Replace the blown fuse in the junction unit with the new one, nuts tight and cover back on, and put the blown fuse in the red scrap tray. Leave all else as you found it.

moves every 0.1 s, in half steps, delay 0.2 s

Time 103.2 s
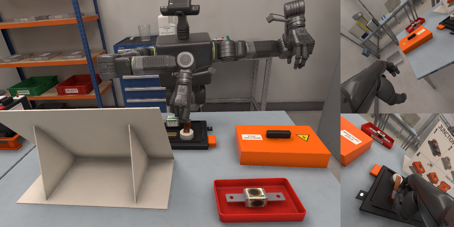C528 R509604431500600499474499403002t517534606i519557607m507545562r490543556l478542551e437555467 L624569474500600500501500600058t515490624i524417625m507417625r490459566l479461559e652570552

R498498500500540500500e538474497
R496498501500526500500
R496498501500512500500
hold
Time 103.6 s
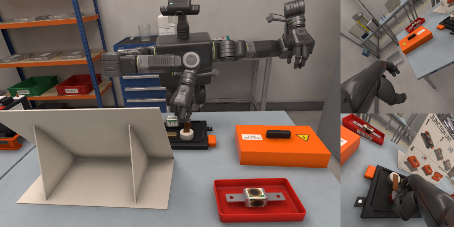C528 R509604431500600499454499411002t517534606i519557607m507545562r490543556l478542551e443553466 L624568474500600500501500600058t515490624i524417625m507417625r490459566l479461559e652569552

hold
Rt502506497i501495498
Rt501503499i500497499
Rt499500500i500499500
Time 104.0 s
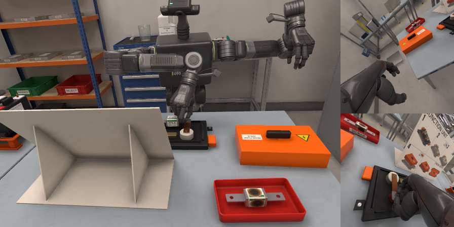C528 R509604431500600499449499414002t517534606i519557607m507545562r490543556l478542551e444552466 L624569474500600500501500600058t515490624i524417625m507417625r490459566l479461559e652569552

Rt499499500i500501500
R498500500t500498500i500502500
hold
hold
R504498501
